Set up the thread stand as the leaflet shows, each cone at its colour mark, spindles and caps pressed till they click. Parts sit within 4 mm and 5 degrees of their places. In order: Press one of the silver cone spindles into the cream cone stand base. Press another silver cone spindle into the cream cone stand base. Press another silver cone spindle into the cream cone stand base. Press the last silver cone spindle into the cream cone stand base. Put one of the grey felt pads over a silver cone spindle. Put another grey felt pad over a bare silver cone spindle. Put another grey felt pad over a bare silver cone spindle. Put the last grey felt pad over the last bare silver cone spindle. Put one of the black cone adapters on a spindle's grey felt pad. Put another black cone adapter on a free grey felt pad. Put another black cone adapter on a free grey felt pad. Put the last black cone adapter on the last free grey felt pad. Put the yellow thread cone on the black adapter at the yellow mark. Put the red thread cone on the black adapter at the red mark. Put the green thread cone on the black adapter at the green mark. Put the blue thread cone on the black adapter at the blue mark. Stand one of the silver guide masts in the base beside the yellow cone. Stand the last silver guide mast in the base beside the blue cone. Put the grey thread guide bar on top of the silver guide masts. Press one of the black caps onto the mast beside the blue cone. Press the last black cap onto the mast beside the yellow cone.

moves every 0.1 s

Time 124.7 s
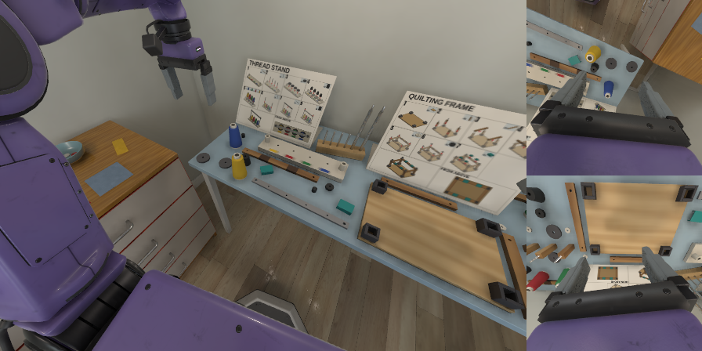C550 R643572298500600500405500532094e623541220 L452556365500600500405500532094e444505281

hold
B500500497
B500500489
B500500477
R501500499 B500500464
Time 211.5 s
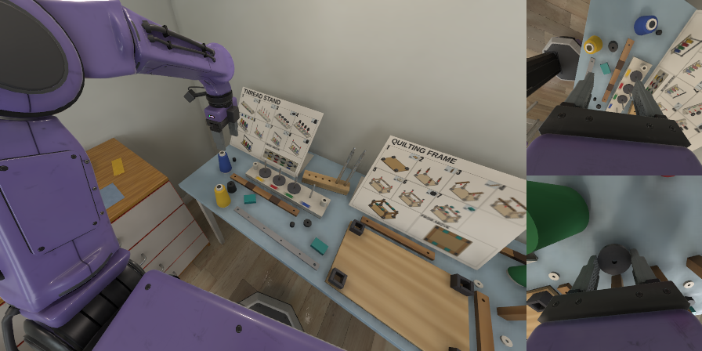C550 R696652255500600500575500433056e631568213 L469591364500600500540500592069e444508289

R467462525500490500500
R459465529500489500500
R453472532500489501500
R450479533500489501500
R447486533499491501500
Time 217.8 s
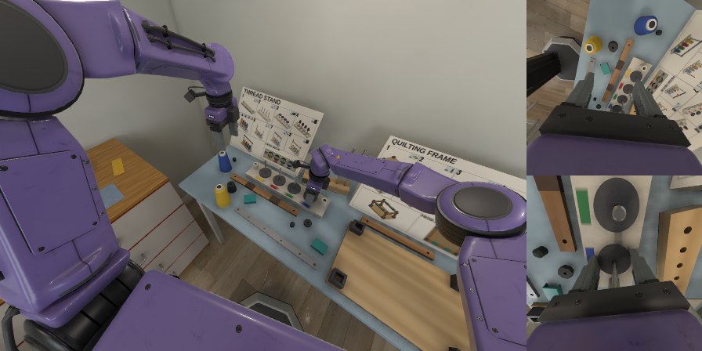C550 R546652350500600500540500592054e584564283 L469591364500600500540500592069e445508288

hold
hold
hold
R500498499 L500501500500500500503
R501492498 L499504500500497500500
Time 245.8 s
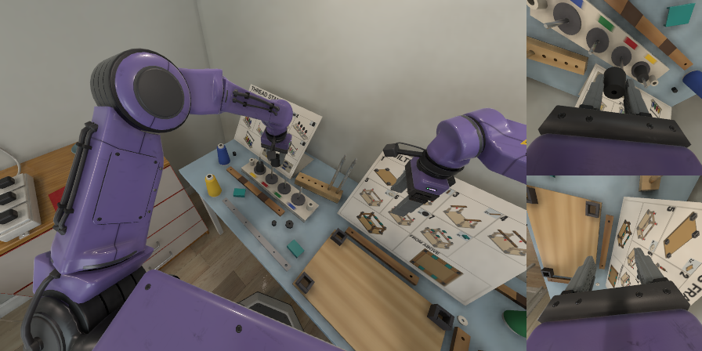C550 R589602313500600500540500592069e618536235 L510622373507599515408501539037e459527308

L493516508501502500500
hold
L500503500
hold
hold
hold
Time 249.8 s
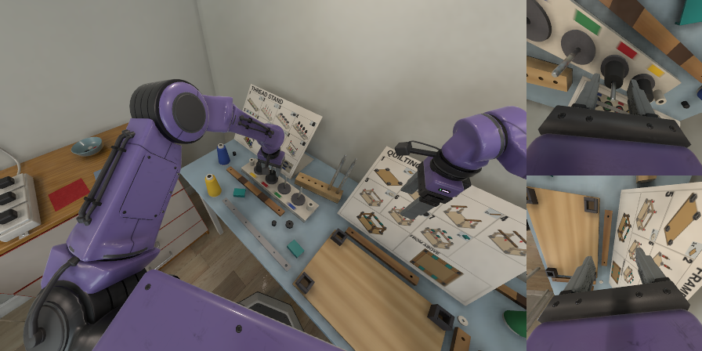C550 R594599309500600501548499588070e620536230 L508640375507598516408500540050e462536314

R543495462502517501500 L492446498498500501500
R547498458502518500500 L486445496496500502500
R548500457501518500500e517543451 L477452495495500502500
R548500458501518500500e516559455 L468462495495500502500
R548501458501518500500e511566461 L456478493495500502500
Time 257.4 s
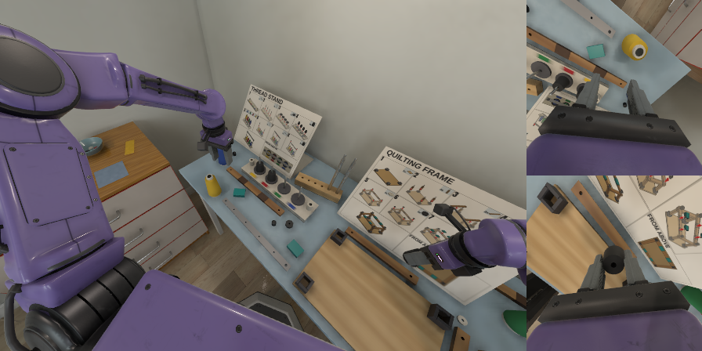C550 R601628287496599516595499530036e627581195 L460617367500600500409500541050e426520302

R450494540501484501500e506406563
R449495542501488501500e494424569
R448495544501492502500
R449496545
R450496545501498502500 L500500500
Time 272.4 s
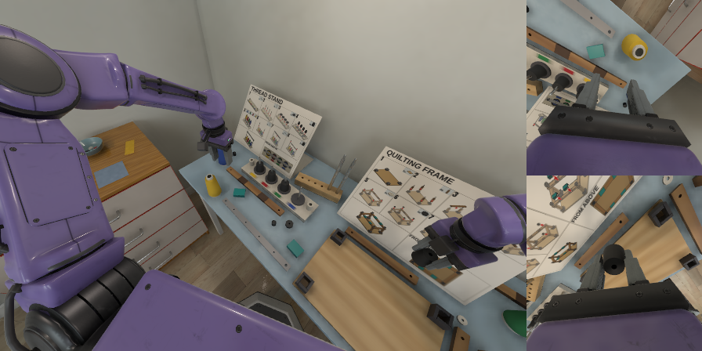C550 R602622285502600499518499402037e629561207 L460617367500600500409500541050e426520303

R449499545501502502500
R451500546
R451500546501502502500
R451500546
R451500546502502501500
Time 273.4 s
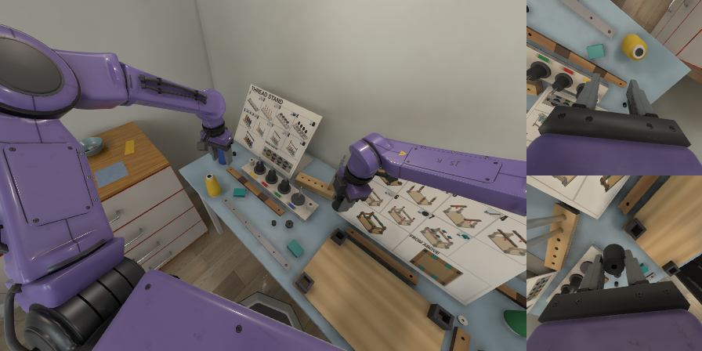C550 R560622324501600499514499401037e605543262 L460617367500600500409500541050e426520302

R452499546
R452500545501502501500
R457503541
R464506535
R477508523502501500500
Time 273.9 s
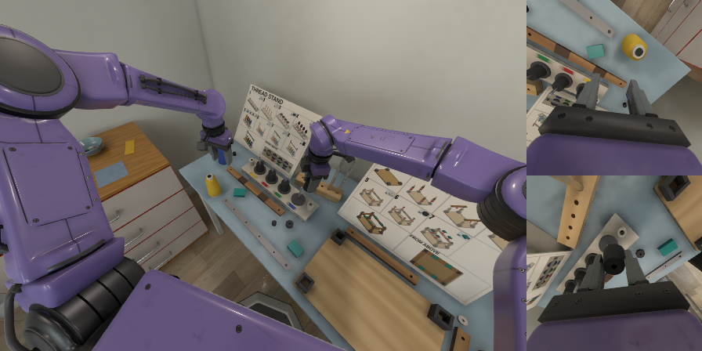C550 R538623344500600498511498401037e585548278 L460617367500600500409500540050e426520302

R488509512
R497506505
hold
hold
hold
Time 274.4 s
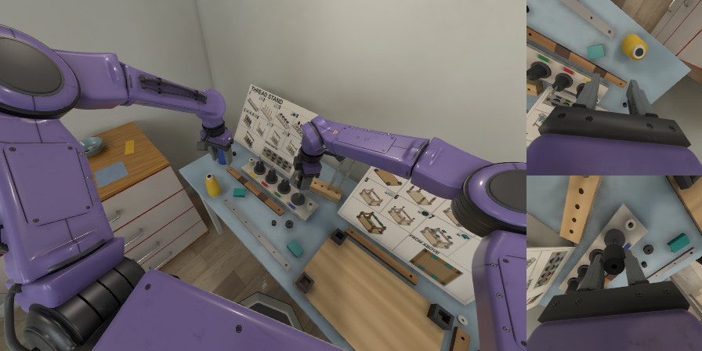C550 R534626348500600500511500401037e581550281 L460617367500600500409500541050e426520302

hold
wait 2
R500500500
R498501500
R498503500
R499505500
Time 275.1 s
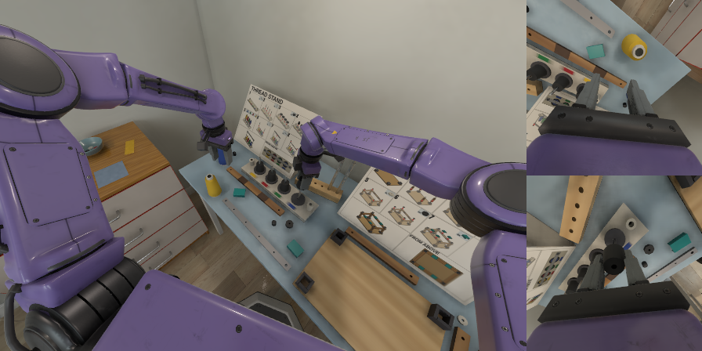C550 R534626348500600500511500401037e581551281 L460617367500600500409500540050e426520302

R500506500
R500506500
R500506500
R500507500
R500506499
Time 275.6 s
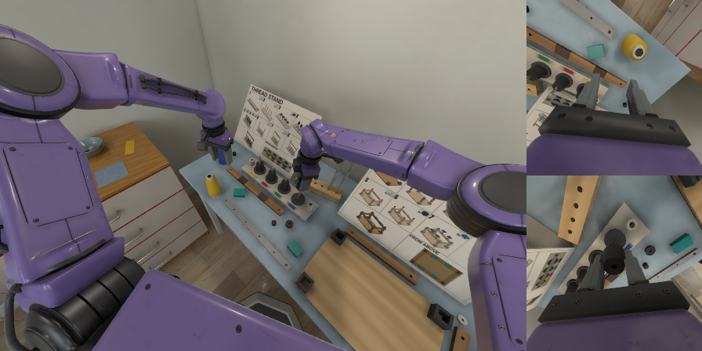C550 R534628348500600500511500401037e581552282 L460617367500600500409500541050e426520303

R500500500
hold
hold
hold
hold
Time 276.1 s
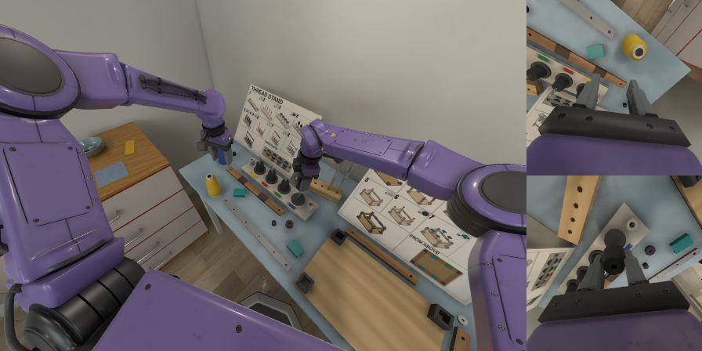C550 R534628348500600500511500401037e581552281 L460617367500600500409500541050e426520302

hold
R500500499
R499500498
R499501497
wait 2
R500501500
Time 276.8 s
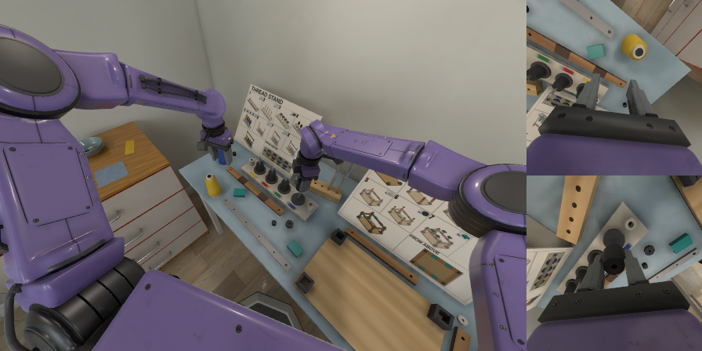C550 R534629347500600500511500401037e581552281 L460617367500600500409500541050e426520302

R500502500
R500503500
R500504500
hold
hold
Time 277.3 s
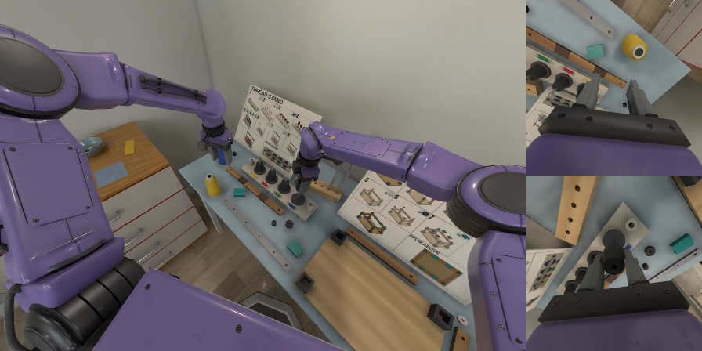C550 R534630347500600500511500401037e581552281 L460617367500600500409500541050e426520302

hold
R500505500
R500510500
R500519499
R500525500
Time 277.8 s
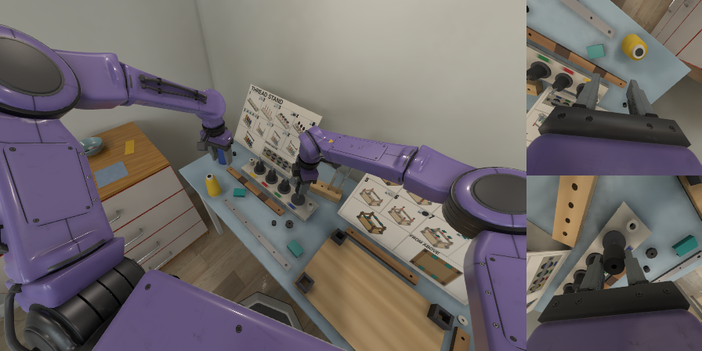C550 R534634347500600500511500401037e581554282 L460617367500600500409500541050e426520302

R500529500
R500529500
R500525499
R500521499
R500514499
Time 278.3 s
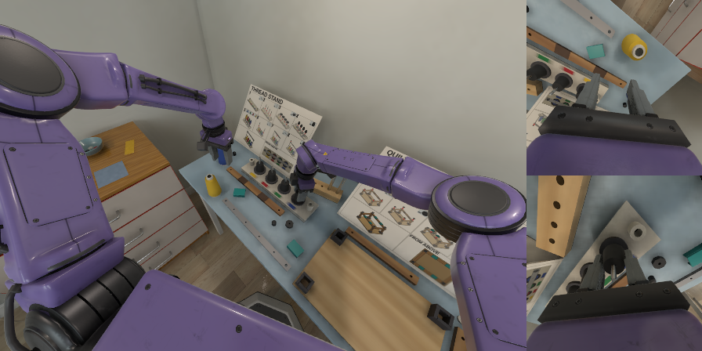C550 R534646347500600500511500401037e580561284 L460617367500600500409500541050e426520302

R500509500500500500514
R500504500500500500513
hold
hold
R500498500 L499500499500500500503
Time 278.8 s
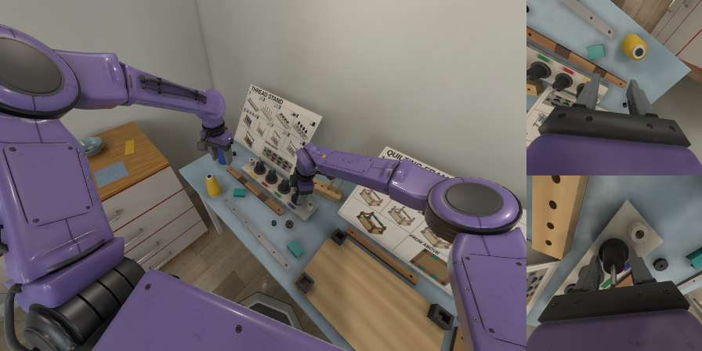C550 R534648347500600500511500401050e580562284 L460617367500600500409500541050e426520302

R500491500 L494502497
R500481499 L486505494500500500506
R501466498 L475509489
R503453497 L468512486500500500504
R506445495 L468515485
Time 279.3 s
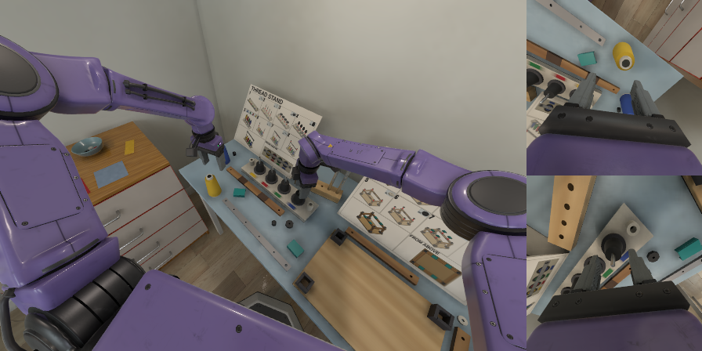C550 R534637347500600500511500401050e582556282 L452619364500600500409500540063e421519300

R509443493 L474516488
R516451488 L484514492
R522463484 L493512497
R524479482
R522491484
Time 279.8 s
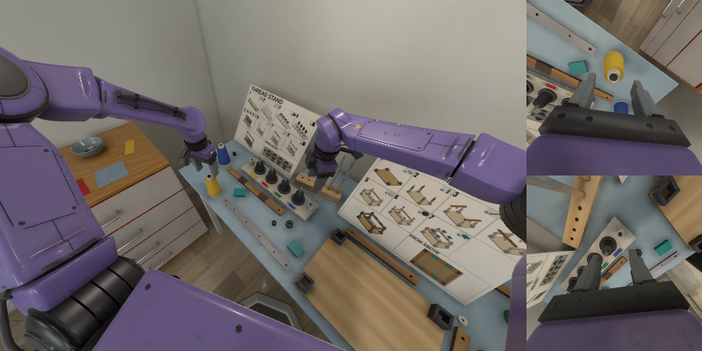C550 R543617341500600501511501401050e590544275 L445626361500600500409500541063e417520299

R514498489 L500500500
hold
R501500499
hold
hold
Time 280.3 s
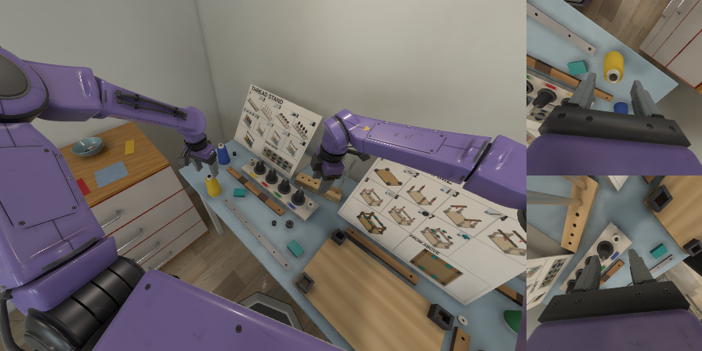C550 R545616339500600500511500401050e593543272 L445626361500600500409500541063e417520299

L501505499
L501511499
L500522499
L500529500
R500500500 L500532500e501514515
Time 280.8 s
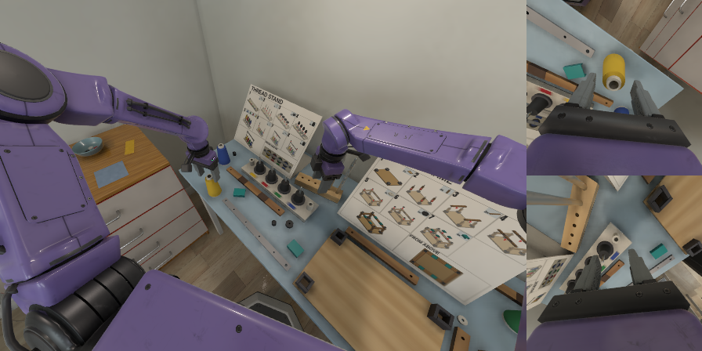C550 R545617339500600500511500401050e593543272 L445634360500600500409500541063e419523302

L500529500
L500522500
L500514499
L500506499
hold
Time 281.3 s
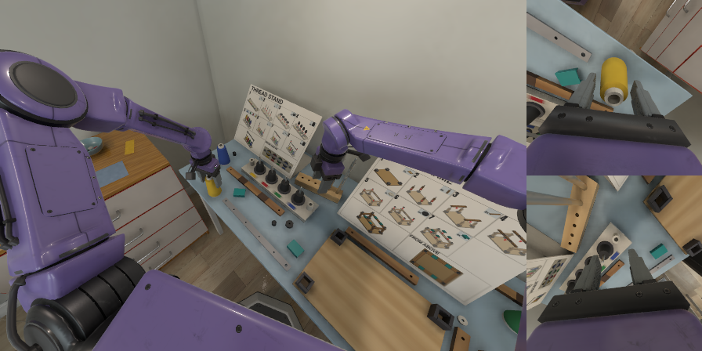C550 R545617339500600500511500401050e593543272 L445642360500600500409500541063e419527307

hold
L500500500500500500460
L500500500500500500460
L500500500500500500460
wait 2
L500500500500500500490
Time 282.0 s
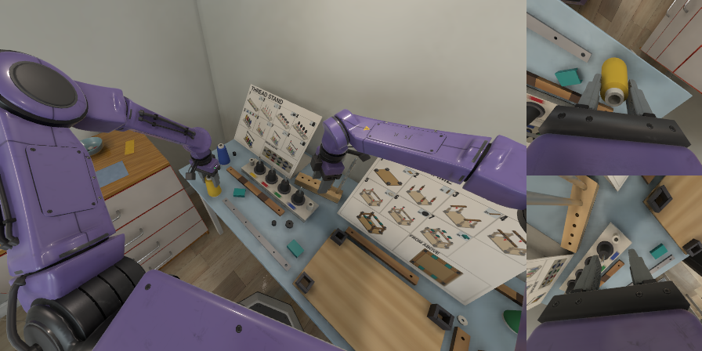C550 R545617339500600500511500401050e593543272 L445642360500600500409500541045e419527307

L500499500500500500490
L502493501500500500490
L505486503
L516478509
L528472515
L540470521
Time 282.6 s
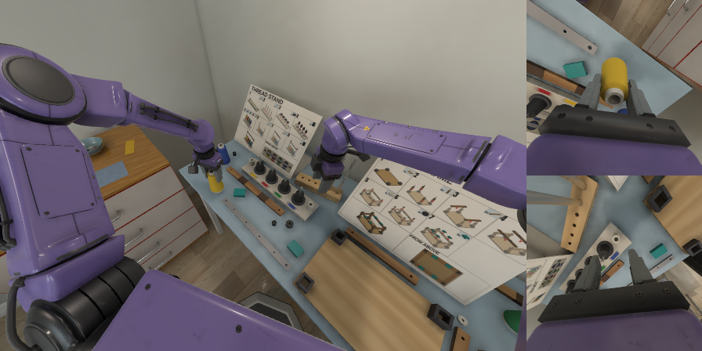C550 R545617339500600500511500401050e593543272 L448637362500600500409500540045e422525306

L546471525
L548472527
L548472527
L548471526
L548471526
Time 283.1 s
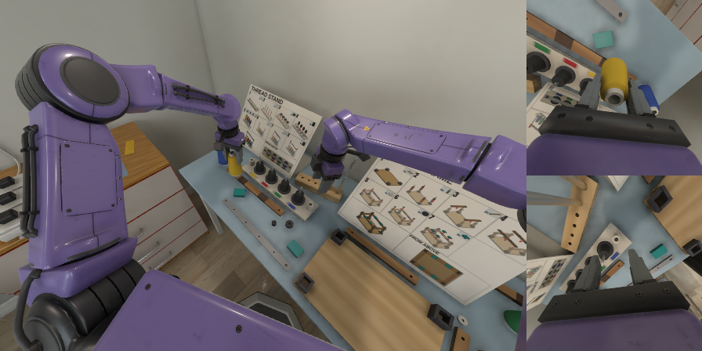C550 R545617339500600500511500401050e593543272 L471622375500600499409500540045e436527311

L548471527
L547473526
L543479523
L536486519
L523495513
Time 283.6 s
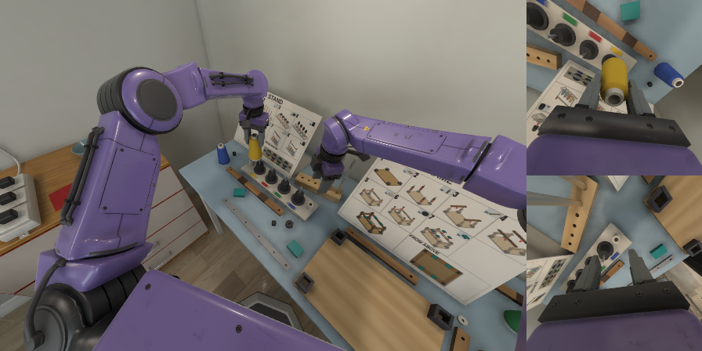C550 R545617339500600500511500401050e593543272 L490612386500600499409500540045e452535316

L511502507
hold
hold
hold
hold
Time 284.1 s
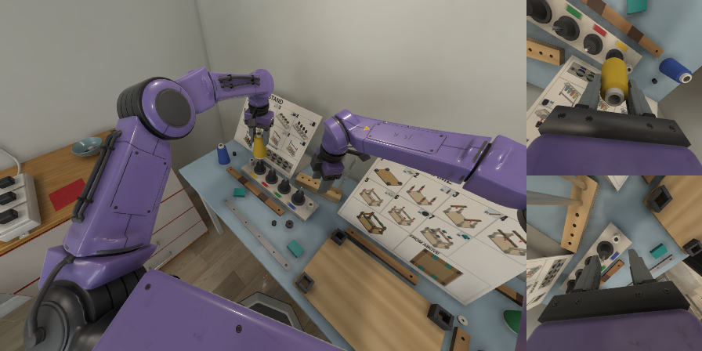C550 R545617339500600500511500401050e593543272 L495612388500600500409500541045e455537317

hold
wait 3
L500505499
L500512499
L500524499
L500533500e498513507
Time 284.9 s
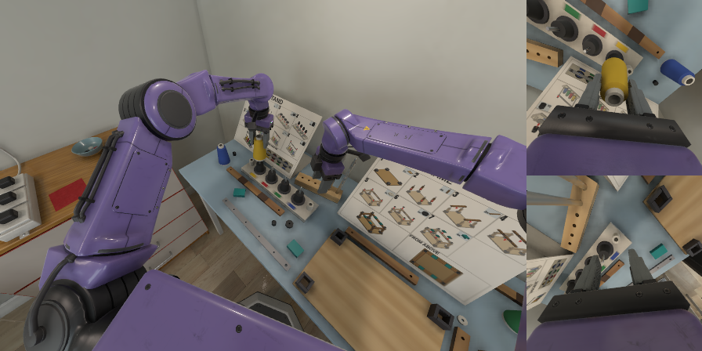C550 R545617339500600500511500401050e593543272 L494616388500600500409500541045e455539318

L500538500
L500539500
L500533499
L500525499
L500515499
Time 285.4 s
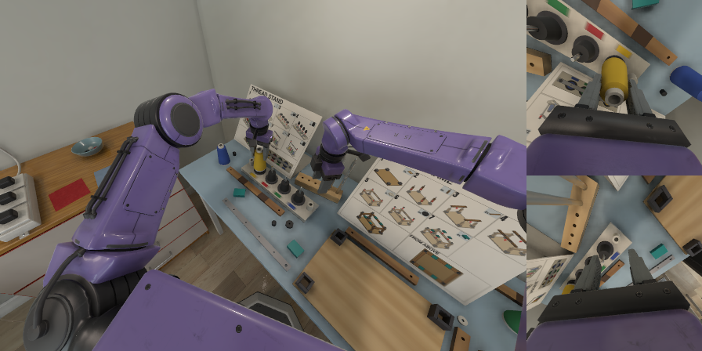C550 R545617339500600500511500401050e593543272 L494632388500600500409500541045e455546320

L500509499500500500514
L500504500500500500513
hold
hold
R501500499 L500498500
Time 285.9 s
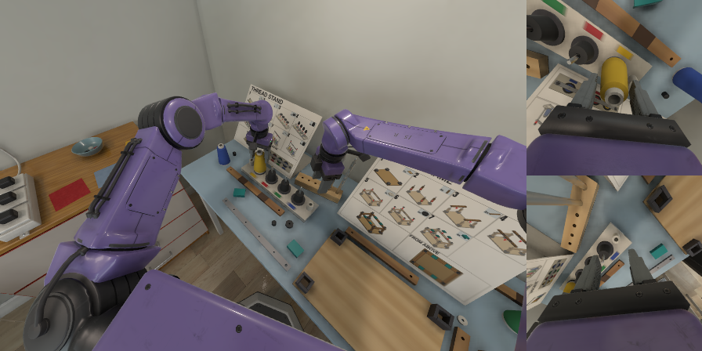C550 R545617339500600500511500401050e593543272 L494635388500600500409500541058e456547321

R508497494 L500491500
R517494488500500499504 L499481499
R531489479500501498500 L496469497
R542486471500501497500 L490463493
R548483466500502496500 L476467485
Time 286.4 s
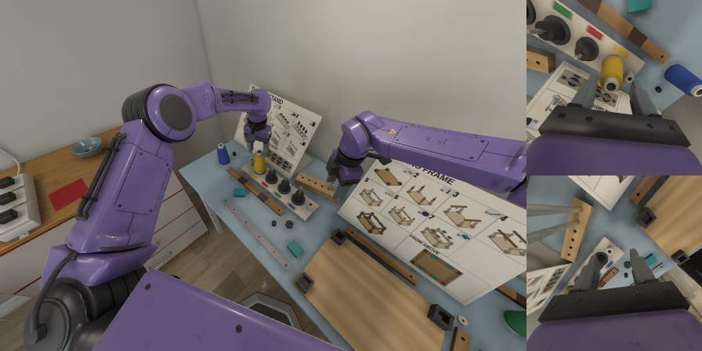C550 R557613331503600500510500400054e601540265 L492623387500600500409500541058e453541319

R550483464500502496500 L463478477
R550482464500502496500 L452487471
R550483464499502496500 L448492469
R551483464499502496500 L446494467
R551484464499502496500 L449494468e456478475
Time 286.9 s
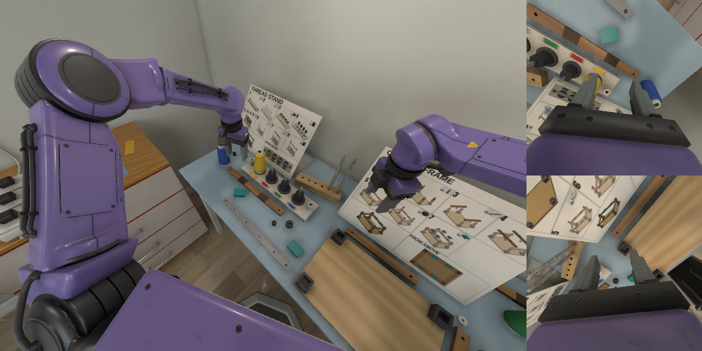C550 R580605314508600501506500400054e615537244 L470618374500600501409500540058e437525309

R551486463499501496500e518500450 L458495474
R551488462499501496504 L470497481
R551491461499501496500 L483499490
R552493461499502497500 L493500496
R552494461499501497500e515527451
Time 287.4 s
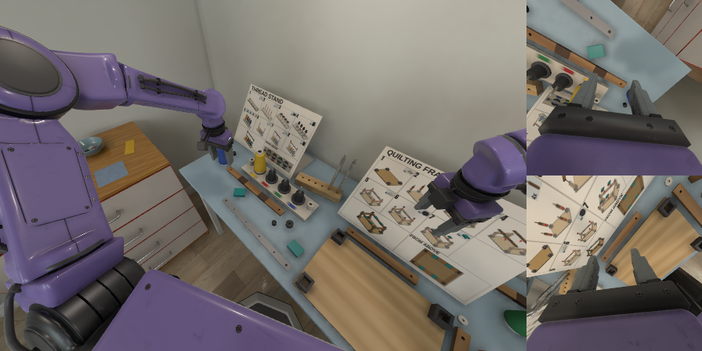C550 R604600297513599501504500400058e623540220 L460616367500600500409500541058e426520303

R551494461499501497500e516541453
R550494460499501497500e514553459 L500500500500500500500
R550494460499502496503e510560465
R551495461
R551496462498502496500e501559477
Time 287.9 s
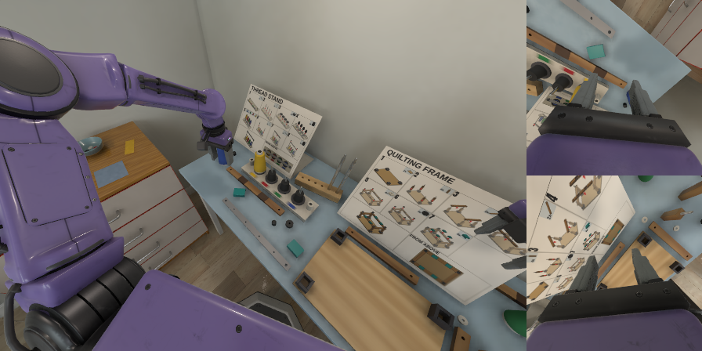C550 R627597279516599501503501400061e629565200 L460616367500600500409500541058e425520303

R552498462498502496497e496547479
R553500462498503496500e492532476
R554500461499503496500e491520477
R554499462499502495500e490514476
R554504463499502495500
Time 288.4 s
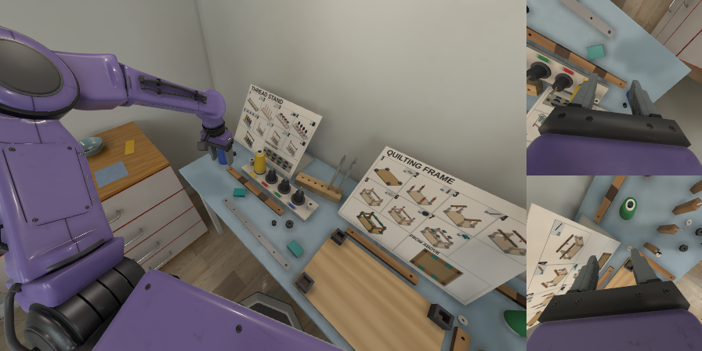C550 R651597262522598500500500400058e626582190 L460617367500600500409500541058e425521303

R553509465499502495500
R552516466499502496505
R552521467499502496503
R551524467499502496500
R551525468499502496504
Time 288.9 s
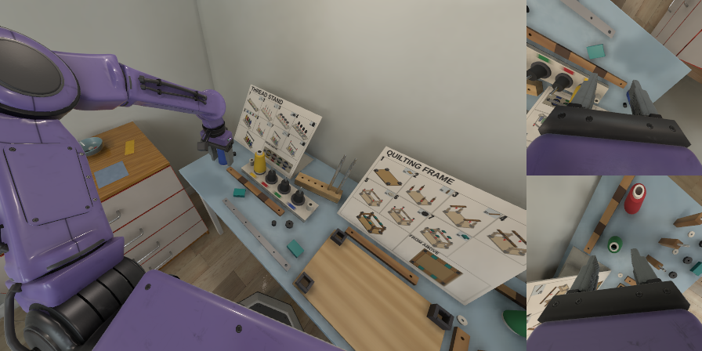C550 R672605249526597499497500400058e621589183 L460617367500600500409500541058e425520303

R551525468500502496500
R551525468500502495500
R551525468
R550525468500501496500
R545525471500501496500
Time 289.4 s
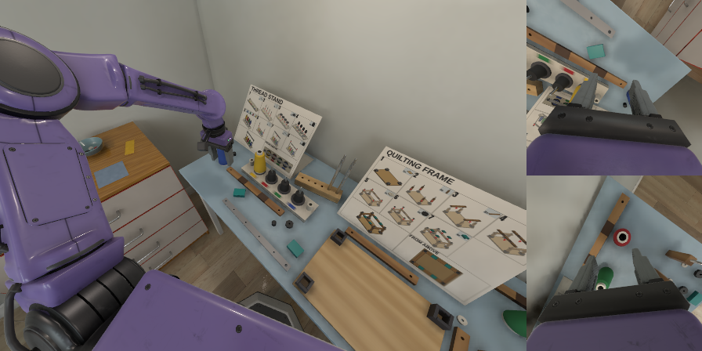C550 R697618233531595499495500400062e620594183 L460617367500600500409500541058e425520303

R538525476500501496504
R525521484
R513516492499501498497
R505508497
hold
